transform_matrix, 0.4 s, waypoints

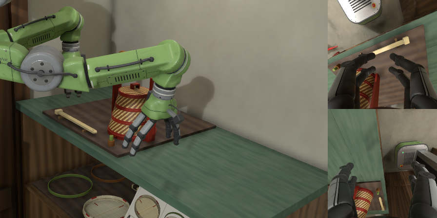R 427 -391 929, 2 21 -98, -100 9 0, 126, tips 18 -74 147, 18 74 147, -18 74 147, -18 -74 147. L 485 99 933, 3 -3 -100, 42 91 -2, 31, tips 19 24 147, 18 -24 147, -18 -24 147, -18 24 146. Base. Camera -326 -1183 1405, 67 67 -33, 72 -68 8
right matrix: -0.085 -0.996 0.020 0.427 -0.974 0.088 0.209 -0.391 -0.210 -0.001 -0.978 0.929; gripper: 0.126; thumb: 0.018 -0.074 0.147; index: 0.018 0.074 0.147; middle: -0.018 0.074 0.147; ring: -0.018 -0.074 0.147
left matrix: -0.909 0.416 0.031 0.485 0.415 0.909 -0.033 0.099 -0.042 -0.017 -0.999 0.933; gripper: 0.031; thumb: 0.019 0.024 0.147; index: 0.018 -0.024 0.147; middle: -0.018 -0.024 0.147; ring: -0.018 0.024 0.146
base: 0.000 0.000 0.000

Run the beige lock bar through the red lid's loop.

right matrix: -0.085 -0.996 0.019 0.427 -0.974 0.087 0.209 -0.391 -0.210 0.000 -0.978 0.930
left matrix: -0.311 0.950 0.022 0.485 0.937 0.310 -0.160 0.159 -0.159 -0.029 -0.987 0.887
